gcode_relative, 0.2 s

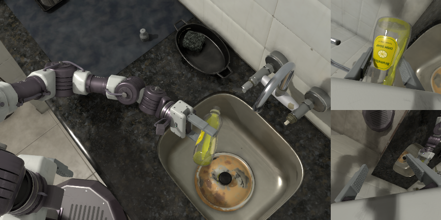R 376 35 1313, 0 0 -100, 0 100 0, 104. L 642 277 987, 83 -54 11, -5 -28 -96, 63. Camera 643 -18 1935, -14 37 -92, 99 11 -11

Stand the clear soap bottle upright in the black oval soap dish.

T2 G91 G1 X-0.7 Y-2.9 Z-23.2 A13.0 B-2.1 C-0.2 S54.2
